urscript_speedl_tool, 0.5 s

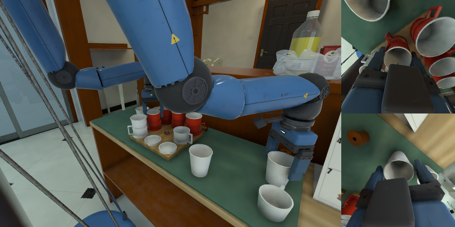R 321 314 361, 0 100 1, 5 1 -100, 88. L -88 292 698, 0 100 0, 100 0 5, 70. Base. Camera 393, -1 38 92, 100 2 0

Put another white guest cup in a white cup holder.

speedl(in_tool([-0.001, 0.000, 0.000, 0.00, 0.00, 0.00]), a=5) # right
rq_move(89) # right
speedl(in_tool([0.000, 0.000, 0.000, 0.00, 0.00, 0.00]), a=5) # left
rq_move(22) # left
set_base([0.000, 0.000, 0.000])
